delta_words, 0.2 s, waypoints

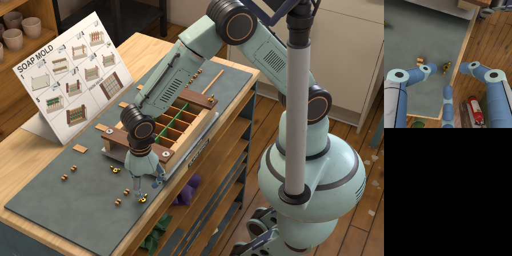R -126 1097 986, 1 100 2, 71 0 -70, 43, tips 0 -29 146, 26 14 147, -26 15 147. Base. Camera 1168, 1 66 75, 100 -1 0

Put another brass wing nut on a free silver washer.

R left 4 down 12 near 8 ccw 4 close 1t500499500i500499500m500500500 B500500500
